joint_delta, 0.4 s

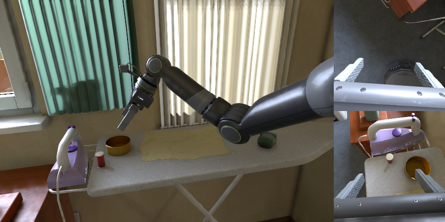R joints 47 23 78 43 -92 -26, 709 -234 1058, 46 39 -80, 64 -76 0, 110. L joints 45 10 62 11 -106 7, 641 235 896, 0 0 -100, 0 -100 0, 110. Torso joints 774. Camera 193 231 1342, 55 -75 -36, -82 -57 -5

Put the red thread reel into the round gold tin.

R502483470483523484460 L500500499500500500500
